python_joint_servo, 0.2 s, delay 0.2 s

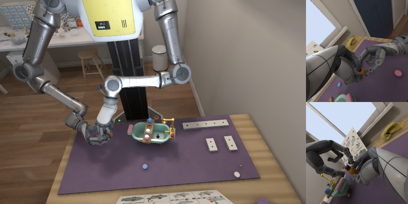R joints 20 43 -76 92 58 30 67, 497 -74 106, 0 100 -9, 100 0 0, 17, tips 16 33 134, 27 65 135, 7 66 135, -11 46 60. L joints 30 18 -69 110 5 -78 57, 493 -63 145, -1 -1 -100, -90 44 1, 31, tips 15 -27 134, 26 -74 135, 7 -74 135, -11 -43 72. Torso joints 895. Base. Camera 947 163 780, -69 1 -72, 6 100 -5
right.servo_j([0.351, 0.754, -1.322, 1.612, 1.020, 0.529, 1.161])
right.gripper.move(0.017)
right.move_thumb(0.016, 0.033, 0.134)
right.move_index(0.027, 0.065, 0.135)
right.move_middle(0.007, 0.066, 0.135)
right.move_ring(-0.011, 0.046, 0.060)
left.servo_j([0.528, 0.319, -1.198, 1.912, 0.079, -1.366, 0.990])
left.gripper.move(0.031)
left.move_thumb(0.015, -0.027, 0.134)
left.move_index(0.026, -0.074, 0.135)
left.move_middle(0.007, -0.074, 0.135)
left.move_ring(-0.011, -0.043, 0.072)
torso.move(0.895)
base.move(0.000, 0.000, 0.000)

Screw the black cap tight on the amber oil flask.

right.servo_j([0.350, 0.755, -1.322, 1.613, 1.020, 0.528, 1.160])
right.gripper.move(0.002)
right.move_thumb(0.016, 0.062, 0.123)
right.move_index(0.024, 0.052, 0.130)
right.move_middle(0.006, 0.052, 0.129)
left.servo_j([0.535, 0.312, -1.200, 1.905, 0.075, -1.375, 0.989])
left.move_thumb(0.014, -0.027, 0.134)
base.move(0.000, 0.000, -0.001)
